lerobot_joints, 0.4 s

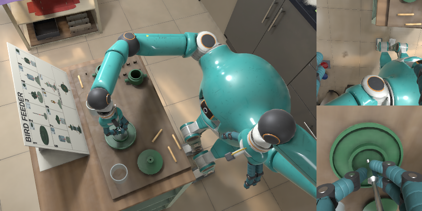R joints 119 44 -67 76 108 -100 -135, 536 -41 63, -17 13 -98, -95 -29 13, 1, tips 0 -10 145, 12 8 146, -12 8 147. L joints 38 135 42 103 -28 115 -37, 262 264 314, 0 0 -100, 0 -100 0, 126, tips 0 75 145, 12 -74 147, -12 -74 147. Torso joints 378. Base. Camera 597 357 1019, -23 -41 -88, -93 37 7
{"right_j1.pos": 119.0, "right_j2.pos": 44.3, "right_j3.pos": -66.6, "right_j4.pos": 75.7, "right_j5.pos": 107.8, "right_j6.pos": -100.0, "right_j7.pos": -135.4, "right_grip.pos": 1, "right_thumb_x.pos": 0.0, "right_thumb_y.pos": -10.0, "right_thumb_z.pos": 145.1, "right_index_x.pos": 11.5, "right_index_y.pos": 8.1, "right_index_z.pos": 146.4, "right_middle_x.pos": -11.5, "right_middle_y.pos": 8.2, "right_middle_z.pos": 146.7, "left_j1.pos": 38.0, "left_j2.pos": 135.0, "left_j3.pos": 41.7, "left_j4.pos": 103.2, "left_j5.pos": -28.2, "left_j6.pos": 115.5, "left_j7.pos": -36.7, "left_grip.pos": 100, "left_thumb_x.pos": 0.0, "left_thumb_y.pos": 75.1, "left_thumb_z.pos": 145.4, "left_index_x.pos": 11.5, "left_index_y.pos": -74.1, "left_index_z.pos": 146.5, "left_middle_x.pos": -11.5, "left_middle_y.pos": -74.1, "left_middle_z.pos": 146.5, "t1.pos": 377.7, "forward.pos": 0.0, "left.pos": 0.0, "turn_left.pos": 0.0}

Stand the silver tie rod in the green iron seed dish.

{"right_j1.pos": 118.1, "right_j2.pos": 44.2, "right_j3.pos": -66.8, "right_j4.pos": 76.4, "right_j5.pos": 107.0, "right_j6.pos": -99.3, "right_j7.pos": -135.2, "right_grip.pos": 0, "right_thumb_x.pos": 0.0, "right_thumb_y.pos": 5.3, "right_thumb_z.pos": 137.6, "right_index_x.pos": 11.5, "right_index_y.pos": -2.8, "right_index_z.pos": 141.7, "right_middle_x.pos": -11.5, "right_middle_y.pos": -2.4, "right_middle_z.pos": 142.0, "left_j1.pos": 38.0, "left_j2.pos": 135.0, "left_j3.pos": 41.7, "left_j4.pos": 103.2, "left_j5.pos": -28.2, "left_j6.pos": 115.5, "left_j7.pos": -36.7, "left_grip.pos": 100, "left_thumb_x.pos": 0.0, "left_thumb_y.pos": 75.1, "left_thumb_z.pos": 145.4, "left_index_x.pos": 11.5, "left_index_y.pos": -74.1, "left_index_z.pos": 146.5, "left_middle_x.pos": -11.5, "left_middle_y.pos": -74.1, "left_middle_z.pos": 146.5, "t1.pos": 377.7, "forward.pos": 0.0, "left.pos": 0.0, "turn_left.pos": 0.0}
